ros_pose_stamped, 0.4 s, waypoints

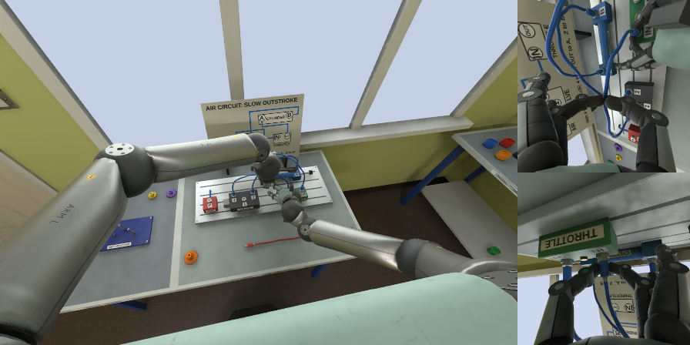R 604 -233 75, 75 -21 -62, 28 96 2, 6, tips 0 -12 143, 23 81 144, 0 12 145, -23 77 145. L 616 -137 207, 54 -14 -83, -80 22 -56, 0, tips 0 11 129, 23 -82 143, 0 -7 131, -23 -82 143. Base. Camera 126 -15 845, 61 -11 -78, -18 -98 0
right_pose: {position: {x: 0.6038, y: -0.2327, z: 0.0750}, orientation: {x: 0.131, y: 0.891, z: -0.053, w: 0.431}}
right_gripper: {position: 0.0057}
right_thumb: {thumb_x: 0.0000, thumb_y: -0.0119, thumb_z: 0.1431}
right_index: {index_x: 0.0230, index_y: 0.0807, index_z: 0.1443}
right_middle: {middle_x: 0.0000, middle_y: 0.0115, middle_z: 0.1451}
right_ring: {ring_x: -0.0230, ring_y: 0.0774, ring_z: 0.1455}
left_pose: {position: {x: 0.6158, y: -0.1375, z: 0.2067}, orientation: {x: -0.582, y: 0.759, z: -0.231, w: 0.179}}
left_gripper: {position: 0.0003}
left_thumb: {thumb_x: 0.0000, thumb_y: 0.0109, thumb_z: 0.1286}
left_index: {index_x: 0.0230, index_y: -0.0821, index_z: 0.1430}
left_middle: {middle_x: 0.0000, middle_y: -0.0071, middle_z: 0.1307}
left_ring: {ring_x: -0.0230, ring_y: -0.0819, ring_z: 0.1433}
base: {forward: 0.0000, left: 0.0000, turn_left: 0.000}

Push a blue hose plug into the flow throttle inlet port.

right_pose: {position: {x: 0.6021, y: -0.2321, z: 0.0707}, orientation: {x: 0.128, y: 0.895, z: -0.055, w: 0.424}}
right_gripper: {position: 0.0000}
right_thumb: {thumb_x: 0.0000, thumb_y: 0.0131, thumb_z: 0.1291}
right_index: {index_x: 0.0230, index_y: 0.0811, index_z: 0.1441}
right_middle: {middle_x: 0.0000, middle_y: -0.0271, middle_z: 0.1187}
right_ring: {ring_x: -0.0230, ring_y: 0.0781, ring_z: 0.1448}
left_pose: {position: {x: 0.6173, y: -0.1379, z: 0.2061}, orientation: {x: -0.582, y: 0.759, z: -0.230, w: 0.179}}
left_gripper: {position: 0.0005}
left_thumb: {thumb_x: 0.0000, thumb_y: 0.0079, thumb_z: 0.1270}
left_index: {index_x: 0.0230, index_y: -0.0816, index_z: 0.1432}
left_middle: {middle_x: 0.0000, middle_y: -0.0016, middle_z: 0.1271}
left_ring: {ring_x: -0.0230, ring_y: -0.0818, ring_z: 0.1434}
base: {forward: -0.0001, left: -0.0001, turn_left: 0.000}
